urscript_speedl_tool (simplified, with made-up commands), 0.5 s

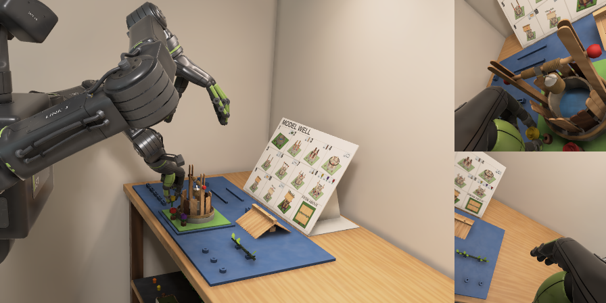R -60 209 1034, 0 100 0, 99 0 15, 96, tips 15 -12 123, 21 106 124, 4 106 125, -13 107 122, -28 104 102. L -145 533 1394, -4 100 8, -55 4 -83, 6, tips 14 -31 124, 16 -59 125, 7 -44 66, -10 -41 59, -21 -40 54. Base. Camera 601, 1 26 96, 100 -4 0

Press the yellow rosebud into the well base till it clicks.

right: speedl(in_tool([0.000, 0.000, 0.000, 0.00, 0.00, 0.00]), a=5)
right: rq_move(0)
right: set_thumb([0.000, 0.000, 0.000])
right: set_index([0.000, 0.000, 0.000])
right: set_middle([0.000, 0.000, 0.000])
right: set_ring([0.000, 0.000, 0.000])
right: set_little([0.000, 0.000, 0.000])
left: speedl(in_tool([0.001, -0.001, 0.013, 0.00, 0.00, 0.00]), a=5)
left: rq_move(255)
left: set_thumb([0.003, 0.000, 0.001])
left: set_index([0.000, 0.000, 0.000])
left: set_middle([0.000, 0.000, 0.000])
left: set_ring([0.000, 0.000, 0.000])
left: set_little([0.000, 0.000, 0.000])
set_base([0.000, 0.000, 0.000])
